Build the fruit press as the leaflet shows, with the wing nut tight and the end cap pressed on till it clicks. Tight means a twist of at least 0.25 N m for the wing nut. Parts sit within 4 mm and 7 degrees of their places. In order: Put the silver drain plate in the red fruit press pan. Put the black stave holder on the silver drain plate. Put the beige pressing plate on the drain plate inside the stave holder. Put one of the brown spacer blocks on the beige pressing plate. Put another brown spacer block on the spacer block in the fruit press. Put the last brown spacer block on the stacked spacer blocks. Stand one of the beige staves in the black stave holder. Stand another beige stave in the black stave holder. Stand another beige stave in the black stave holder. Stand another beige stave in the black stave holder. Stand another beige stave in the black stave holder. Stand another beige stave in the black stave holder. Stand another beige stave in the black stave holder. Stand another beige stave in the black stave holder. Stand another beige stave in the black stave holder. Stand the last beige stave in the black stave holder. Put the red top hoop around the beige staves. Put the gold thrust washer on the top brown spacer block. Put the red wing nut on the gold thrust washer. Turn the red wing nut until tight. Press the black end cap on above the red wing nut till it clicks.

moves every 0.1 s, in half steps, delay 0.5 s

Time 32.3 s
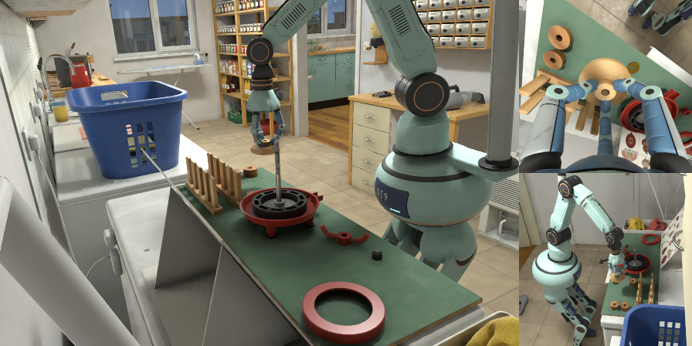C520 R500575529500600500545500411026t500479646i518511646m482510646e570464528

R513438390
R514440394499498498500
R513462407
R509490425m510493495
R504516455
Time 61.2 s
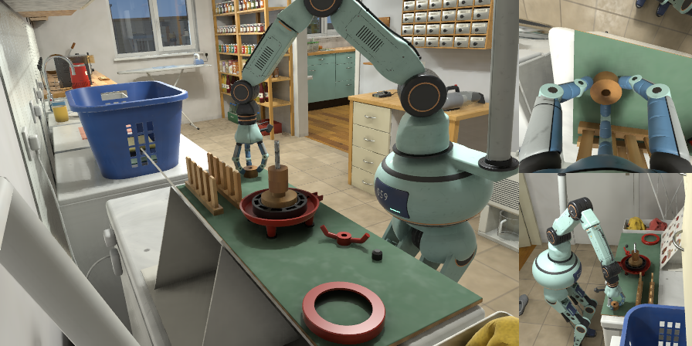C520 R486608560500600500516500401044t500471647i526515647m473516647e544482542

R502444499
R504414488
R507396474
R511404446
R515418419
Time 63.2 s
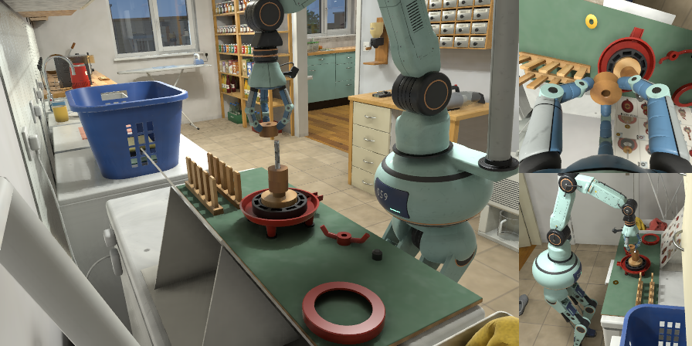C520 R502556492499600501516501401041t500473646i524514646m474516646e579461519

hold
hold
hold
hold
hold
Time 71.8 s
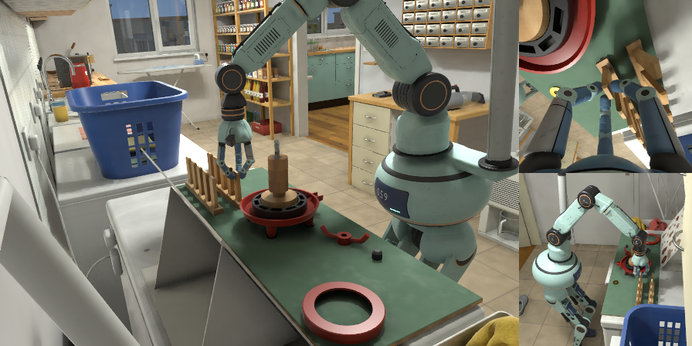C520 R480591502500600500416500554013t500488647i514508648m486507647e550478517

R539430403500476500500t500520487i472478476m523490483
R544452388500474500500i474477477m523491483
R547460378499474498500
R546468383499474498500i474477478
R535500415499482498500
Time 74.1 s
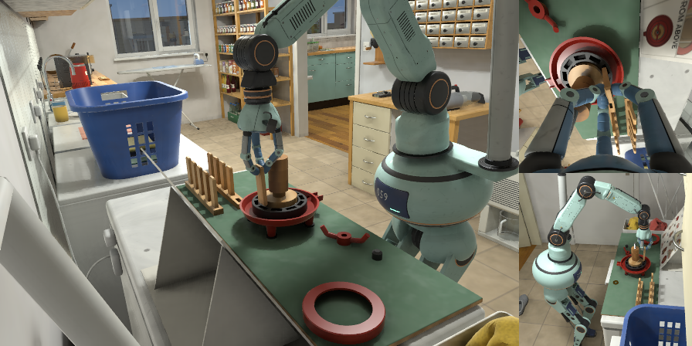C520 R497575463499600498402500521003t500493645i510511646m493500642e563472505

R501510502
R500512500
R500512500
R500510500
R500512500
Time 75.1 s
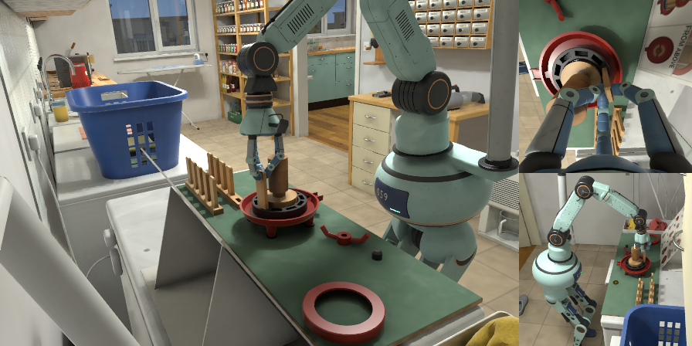C520 R497578465499599488400499497003t500493645i510511646m493500642e563471508

R500502500i475475478
Rt500517489i478481482m519493487
Rt500507497i492492495m508497496
Rt500499500i501500500m499500500
Rt500497500i502501500m498502500
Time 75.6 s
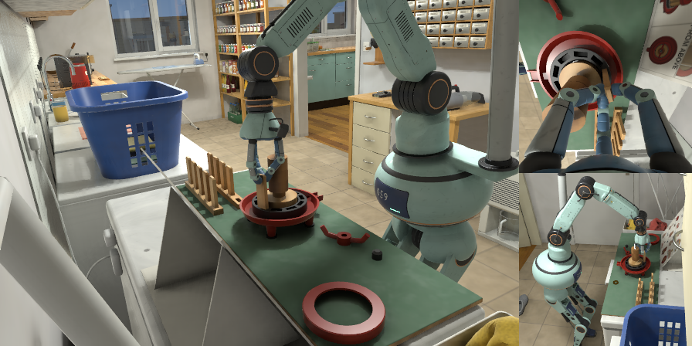C520 R498581465499599488400499497003t500493645i510511646m493500642e562471507

Rt500496500i503502500m496503500
Rt500488500i508502500m493506502
Rt500486500i509501499m491509503
Rt500488500i506499500m493508503
R500496500t500497501i501498500
R500474500t500501501
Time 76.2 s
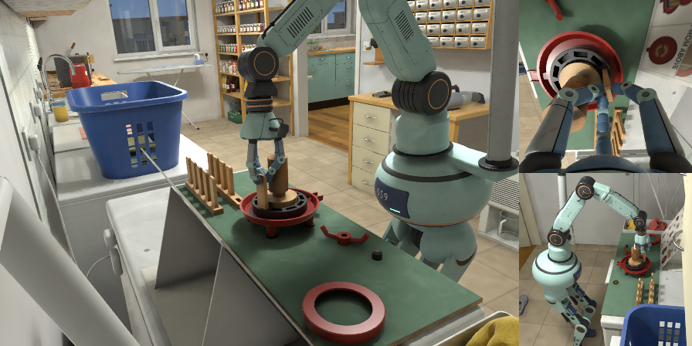C520 R498581465499599488400499497008t500490646i512512647m491500643e562472507

R496448501
R484428513502494499500m499501501
R467422526504484499500
R440444545506476500500
R415474568509472501500
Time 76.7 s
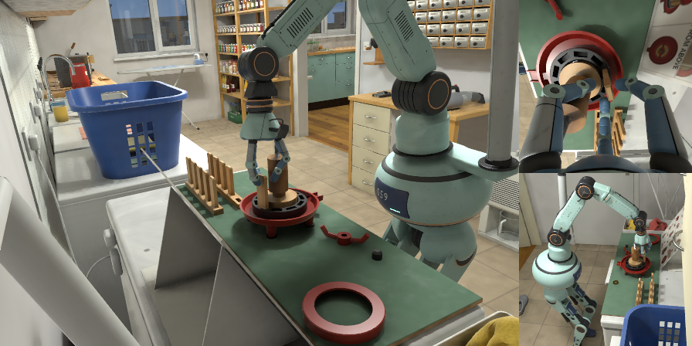C520 R498581465499599488400499497030t500476646i520512646m482509646e562471507

R406500578509470501500
R406516578507470502500
R416538570507470502500
R428560563508470503500
R450574543506476504500
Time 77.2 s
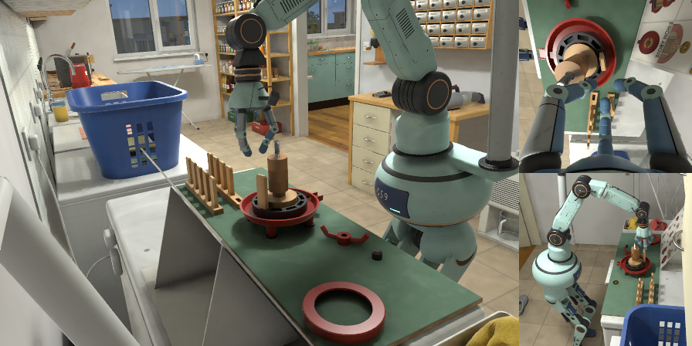C520 R490563471500600491401499486028t500478647i519511646m481511647e563470510

R475576523505486502500
R490562508503494503500
R498544501
R502524499501498502500
hold
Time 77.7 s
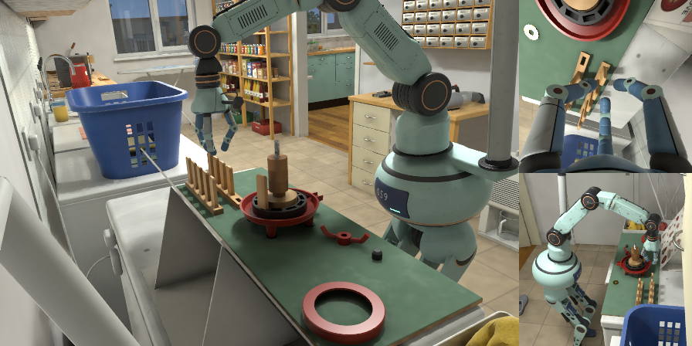C520 R467570491501600497409500459028t500478647i519511646m481511647e546482513

R500500500500500500500
hold
hold
R499516498500504500500
R499530496500506500500
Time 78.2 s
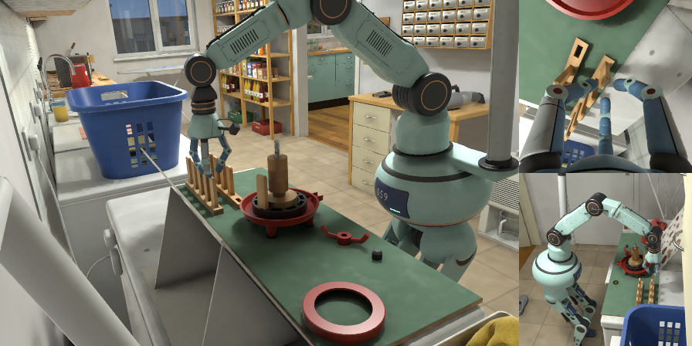C520 R463585494500600500412500452028t500478647i519511646m481511647e541488513

R499530496
R499522498
R500514500
hold
hold
hold
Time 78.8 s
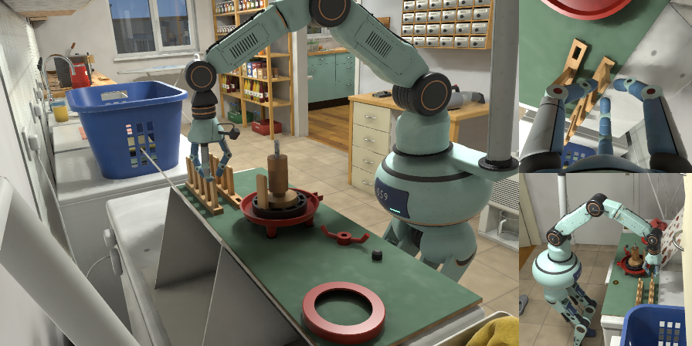C520 R463587494500600500411500454028t500478647i519511646m481511647e540490512

Rt500505500i496498500m505497500
hold
Rt500505500i496498500m505497500
Rt500505500i496497500m505497500
Rt500505500i496497500m505497500
Rt500503500i496497500m505497499
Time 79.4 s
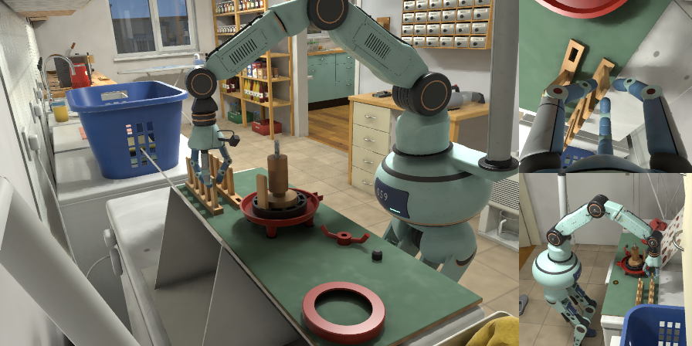C520 R463591493500600500411500454028t500478647i519511646m481511647e539491512

R500484500t500505497i494496497m506496496
R500458500500498500500t500514492i484490489m516490489
R503440497500478500500t500523486i476485481m524485481
R510432492500444500500t500525485i478485482m523483481
R518442486500422500500i482485485m519483483
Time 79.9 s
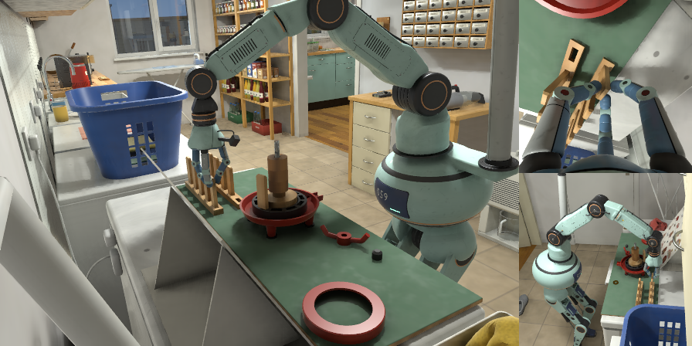C520 R463591493500600500411500454015t500485647i514508647m488507648e539491512

R519454484500414500500t500523486i480485483m522484481
R522464480500410500500
R526472479502408499500
R529478476502410499500
R532484472500410500500
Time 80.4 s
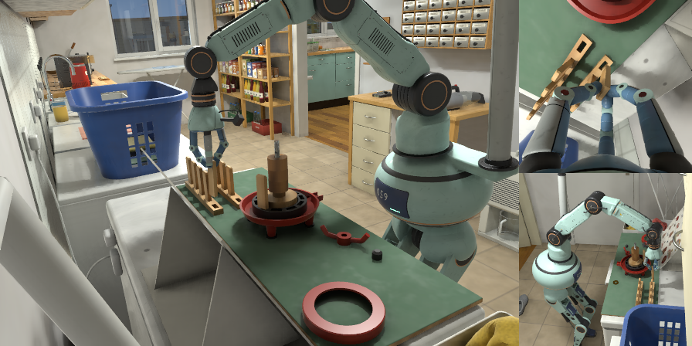C520 R464578492500600500427500432004t500486646i506507643m495506644e543486513

R533486474499410498500
R535486473499408498500
R533486474500410500500
R533488474500410500500
R533490474500410500500
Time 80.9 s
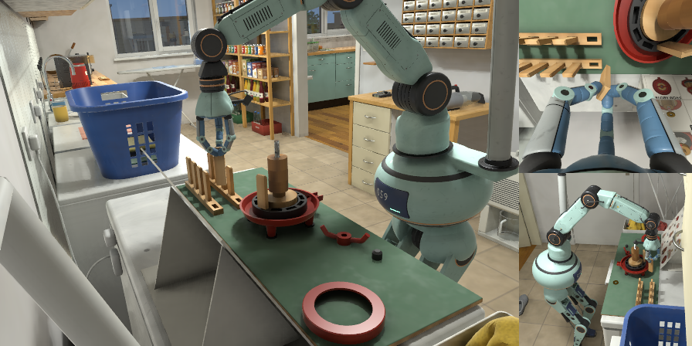C520 R471570486500600500503500400004t500486646i506507643m495507644e549480511

R535490473500410500500
R537488473500410500500
R539486468500410500500
R536504471500428500500
R531536481499454498500
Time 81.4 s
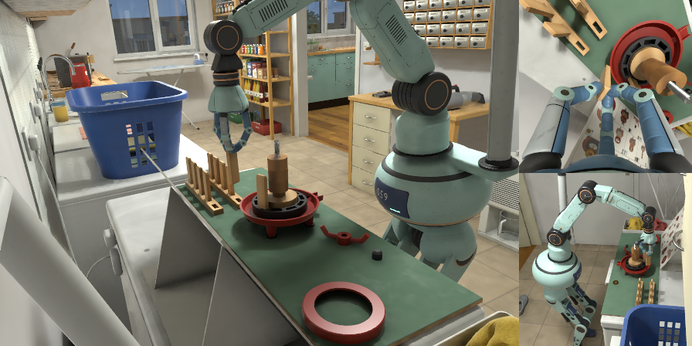C520 R481566479500600500578500438004t500486646i506507643m495507643e556475510

R522552491499478498500
R514548497
R506530500
R503512501500500500500
hold
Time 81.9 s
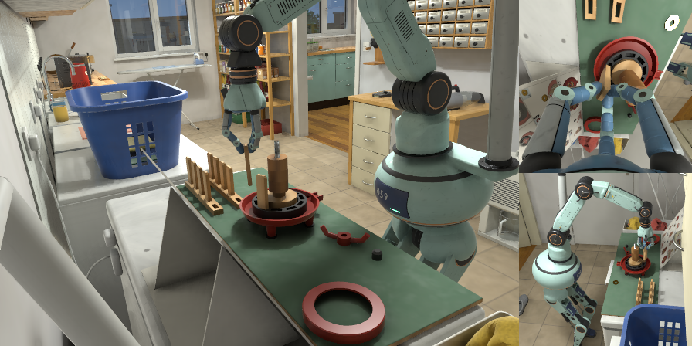C520 R490565472499600500600501505004t500486646i506507643m496507643e562471508

hold
hold
hold
hold
hold
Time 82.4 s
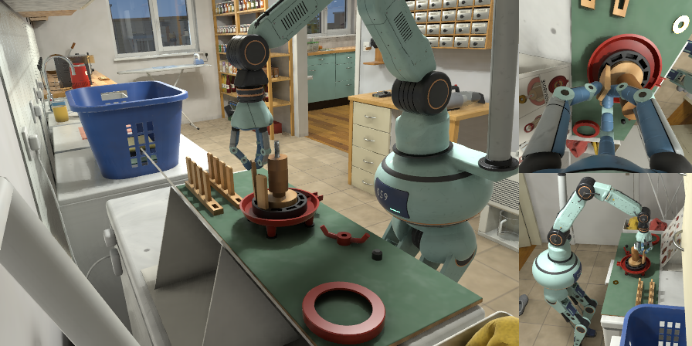C520 R493574471500600500599500515004t500486646i506506643m496507643e561472507

R500504500499500503500
R504508500498498507500
R507510502499498509500
R505510502498498507500
R503510501
R500512500
R498512501
R500510500
R500510500
R500510500
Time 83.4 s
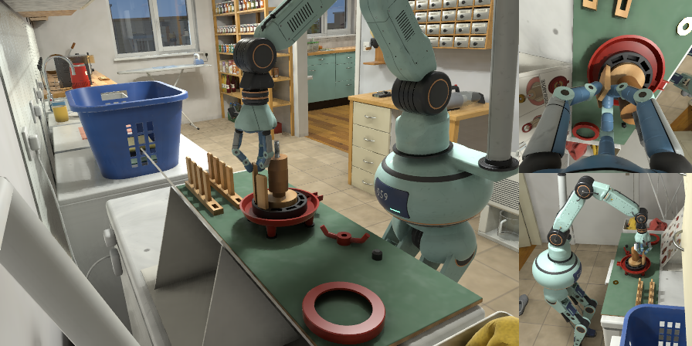C520 R494576471495600499599505516004t500486646i506506643m496507643e563471508

R500510500
R500508500
hold
R500502500
hold
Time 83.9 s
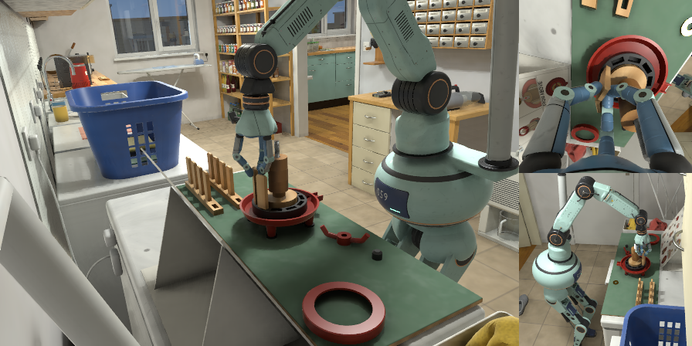C520 R494579471495600499599505516004t500486646i506507643m496506643e562472507

Rt500522487i481486484m520485482
Rt500511495i490493494m510492493
Rt500499500i500500501m500500501
Rt500498500i502501500m498501500
Rt500496500i504502500m497502500
Rt500494499i506503500m492503500
Rt500493500i508503502m490503502
Rt500497500i508502502m491502502
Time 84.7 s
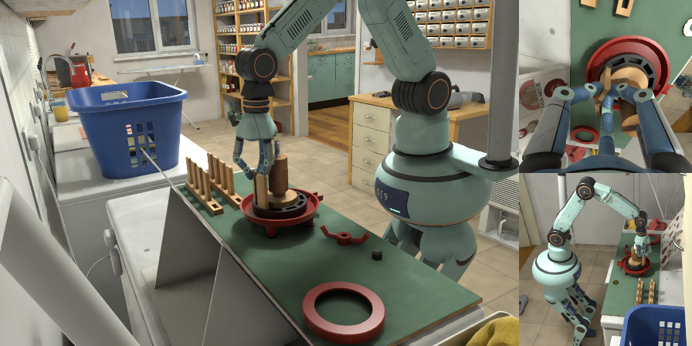C520 R494581471495600499598505516005t500486646i506507643m495507644e562472507

Ri506501503m494501502
R498482501500502500500i504501502m496501501
R497452503500506500500
R489448517499530498500i501500500
R480462538499564498500
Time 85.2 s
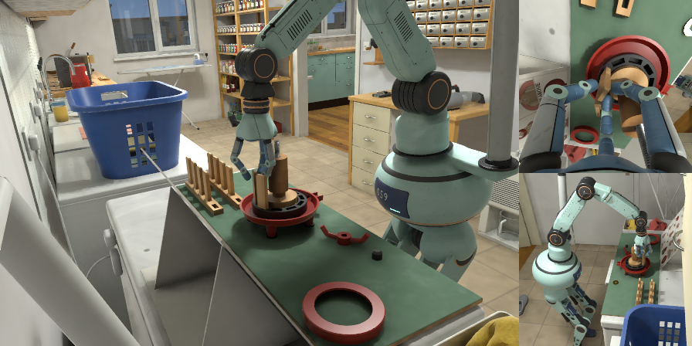C520 R494581471495600499598505516021t500478646i514510645m486510645e562472507

R474486549501584497500
R474502549501594497500
R476512544499594498500
R480514542500594500500
R478512543500596500500
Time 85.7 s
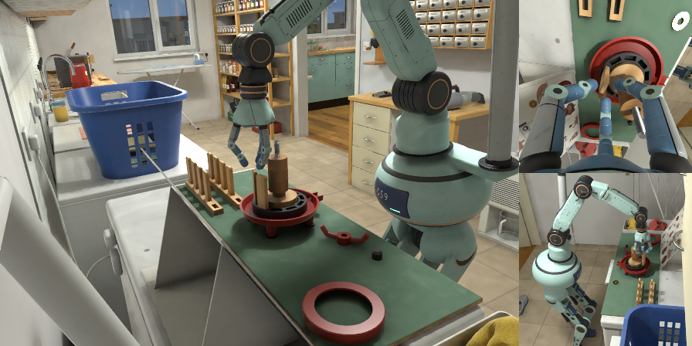C520 R492573474495600499600505499027t500478646i519511647m481511647e564470509

R477510541499594498500
R477512541499592498500
R478512543500594500500
R478510543498596501500
R480510542498594501500
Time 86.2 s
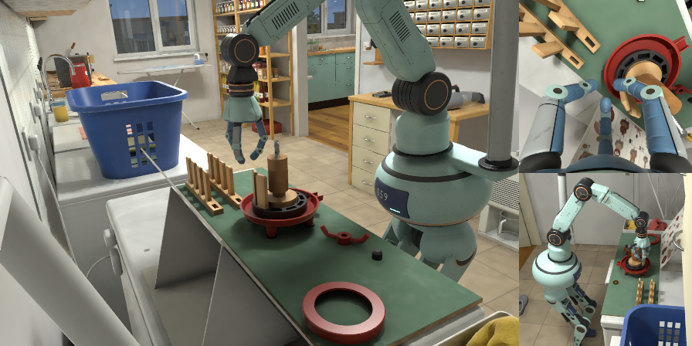C520 R486574487498600502562503422028t500478646i519511647m481511647e560471512

R478512543498594501500
R478514543498592501500
R477514546500588500500
R478514547500576500500
R480520538499554503500
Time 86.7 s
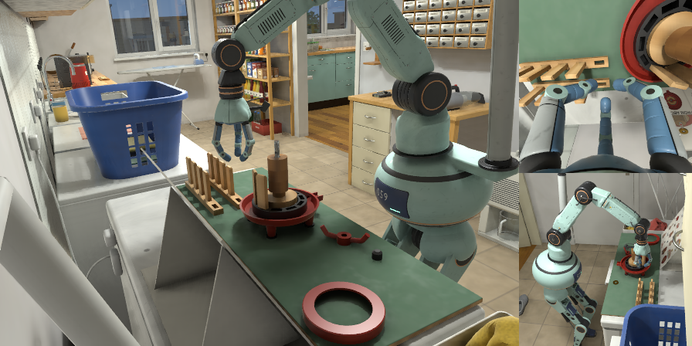C520 R480576497500600501487501401028t500478646i519511647m481511647e555474515

R487528522501528502500
R494526511500512500500
hold
hold
hold
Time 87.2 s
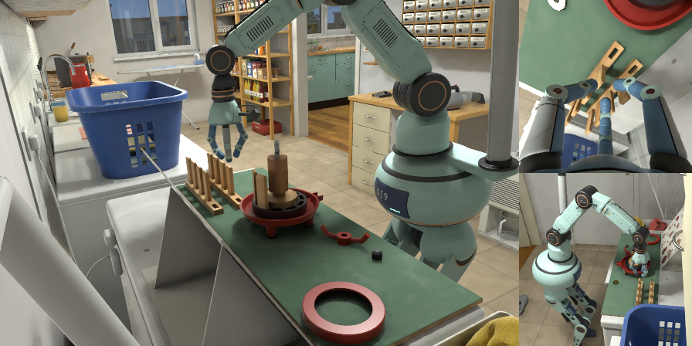C520 R474581510500600500415500447028t500478646i519511647m481511647e550477520

hold
R500502500
R501514502
R501528502
R502530499
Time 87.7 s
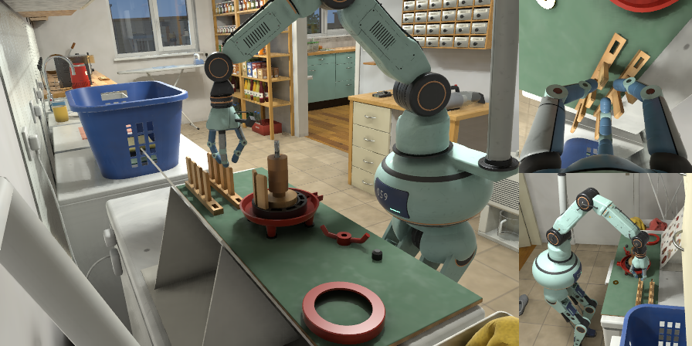C520 R473584513500600500411500455028t500478646i519511647m481511647e548479521

R502524499
R502512499
R500504500
hold
hold
Rt500504500i496498500m504497500
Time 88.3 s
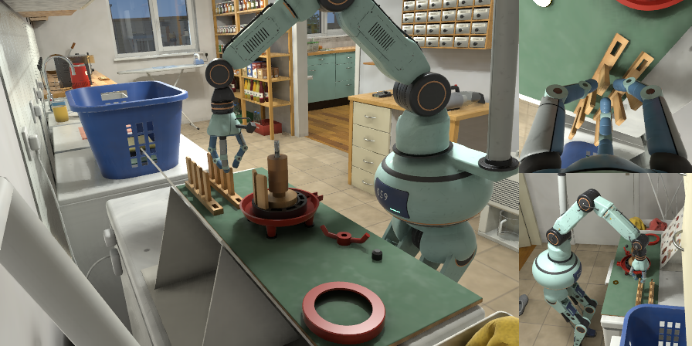C520 R473589513500600500411500455028t500478646i519511647m481511647e546481521

hold
Rt500504501i496498500m504497500
Rt500504501i496497500m504497500
Rt500504500i496497500m504498500
Rt500506500i496497500m505498500
R500496500502498499500t500502499i499499499m501500499
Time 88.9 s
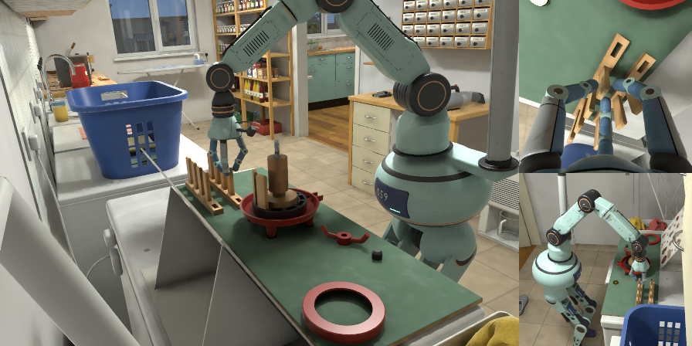C520 R473591513500600500411500455024t500480646i517510647m483510647e546481521

R502474499502496499500t500510495i488493493m511493493
R501448497500490500500t500518489i478486484m520486485
R504436494500460500500t500525484i472482477m526483479
R506438489500430500500i480484483m520484483
R509448479500414500500t500522487i482486485m519486485
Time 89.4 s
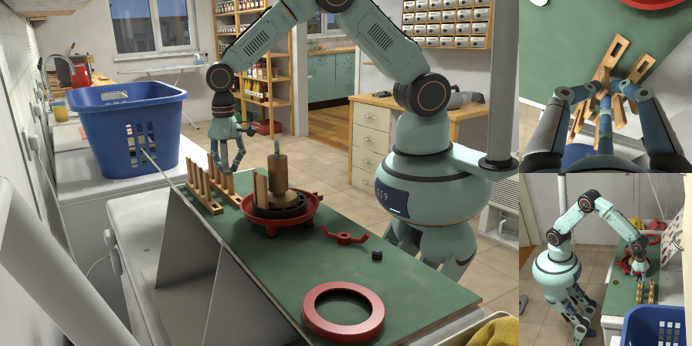C520 R473591513500600500411500455014t500484647i513508647m488508647e546481521

R511460472500410500500t500523486i479485482m521484482
R513468467500410500500
R513472463500408500500
R517478461501408497500
R517484461501410497500
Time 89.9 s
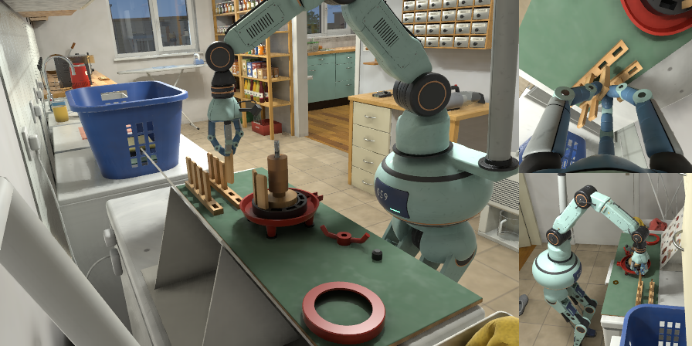C520 R474577511499600500434500425004t500487646i505507643m495507643e551476521

R516486459500410500500
R517486457500410500500
R521488455500408500500
R522490453500412500500
R531502447499436498500
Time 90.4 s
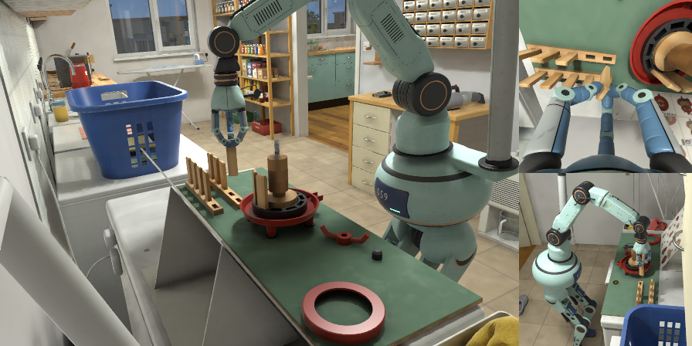C520 R478569501500600500515500401004t500487646i505507643m495507643e556473518

R541514445499462498500
R547522456498484501500t500520488i482486485m519486485
R548526470t500516491i487489490m514489490
R537530484
R517530493
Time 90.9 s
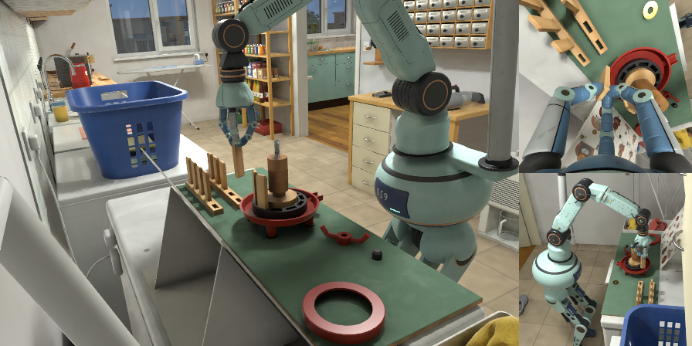C520 R484566489500600501583501444004t500487646i505507643m495507643e560471514

R505522496
hold
hold
hold
hold
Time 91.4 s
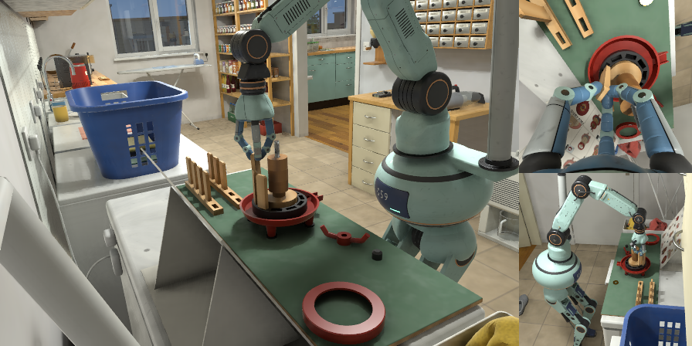C520 R495573479499600500589500454005t500486646i505507643m495507644e565469511

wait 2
R500502500503498503500
R503504501506498509500
R504508500506498509500
R504510500
R502512499
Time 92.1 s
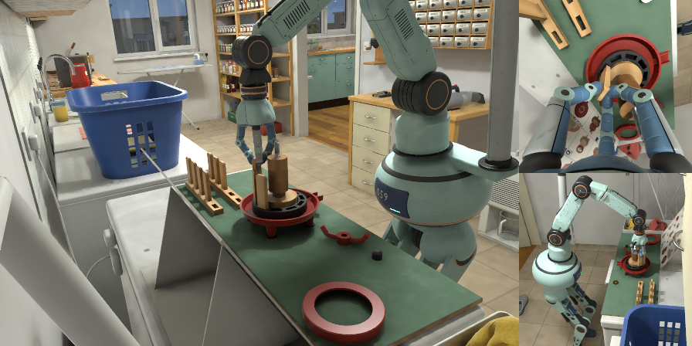C520 R495575479500600500589500454005t500486646i505507643m494507644e564469511

R500512500
R500512500
R502512499
R502512499
R500510500
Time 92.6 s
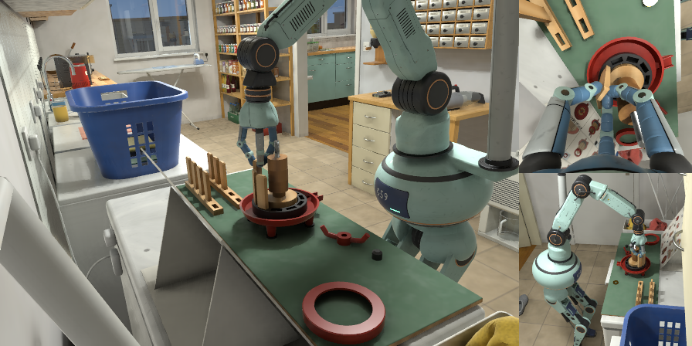C520 R495576479495600503589506455005t500486646i505507643m494507644e565469510

R498510501
hold
R500504500t500517490i485488488m515488488
Rt500520489i483486486m518486486
Rt500522487i480485483m520485483
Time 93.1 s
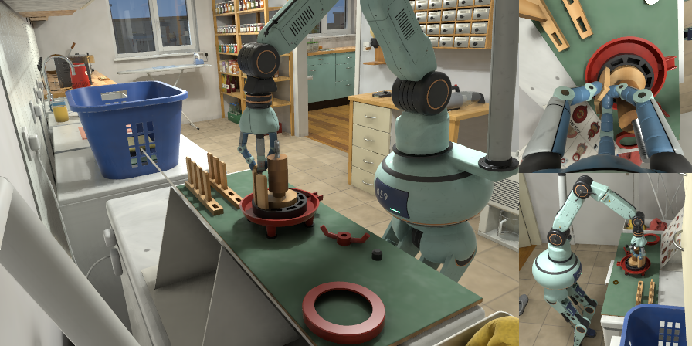C520 R496580479495600503589506455005t500486646i505507643m494507644e564470510

R500500500t500523486i479484482m521484482
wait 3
Rt500521488i481486484m519486484
Rt500510495i491493494m509493494
Rt500499500i501500500m499500500
Rt500497500i502501500m498501500
Rt500496500i504502500m496502500
Rt500494500i507503501m492503501
Rt500494500i509503502m491503502
Rt500497500i508502502m492502502
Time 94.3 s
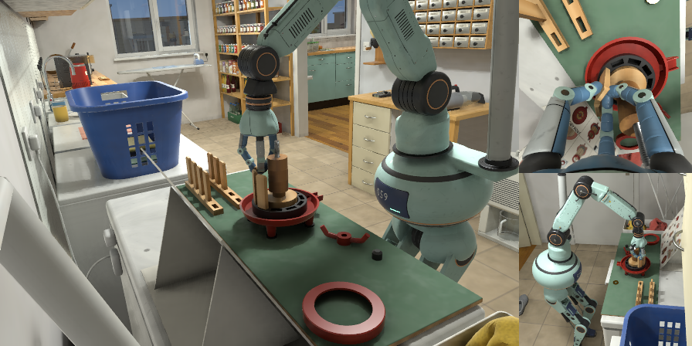C520 R495580479495600503589506455005t500486646i506507644m494507644e564470509

Ri506501502m495501502
R494480502500504500500m497501501
R488454507500508500500
R469460521498534501500i501500500
R444484533497568499500i501500500m499500500
